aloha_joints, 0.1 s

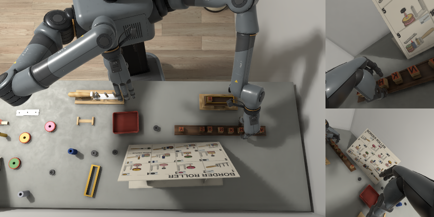R joints 91 56 -46 132 -98 108 -90, 345 -25 275, 0 0 -100, 100 0 0, 96, tips 17 -13 122, 29 106 123, 6 107 125, -18 107 121. L joints -67 140 30 96 80 -10 52, 607 422 36, 0 0 -100, -100 2 0, 19, tips 17 -21 123, 26 -71 125, 6 -43 75, -13 -40 66. Torso joints 590. Base. Camera 696 31 1107, -25 6 -97, 25 97 -1
[-1.168, 2.437, 0.528, 1.671, 1.391, -0.171, 0.909, 0.20, 0.017, -0.021, 0.123, 0.026, -0.071, 0.125, 0.006, -0.043, 0.075, -0.013, -0.040, 0.066, 1.595, 0.979, -0.802, 2.296, -1.710, 1.888, -1.567, 1.00, 0.017, -0.013, 0.122, 0.029, 0.106, 0.123, 0.006, 0.107, 0.125, -0.018, 0.107, 0.121, 0.590, 0.000, 0.000, 0.000]

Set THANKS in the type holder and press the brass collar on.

[-1.168, 2.437, 0.528, 1.672, 1.391, -0.170, 0.909, 0.17, 0.017, -0.024, 0.123, 0.026, -0.068, 0.125, 0.006, -0.044, 0.074, -0.013, -0.040, 0.066, 1.595, 0.979, -0.802, 2.296, -1.710, 1.888, -1.566, 1.00, 0.017, -0.013, 0.122, 0.029, 0.106, 0.124, 0.006, 0.107, 0.125, -0.018, 0.107, 0.121, 0.590, 0.000, 0.000, 0.000]
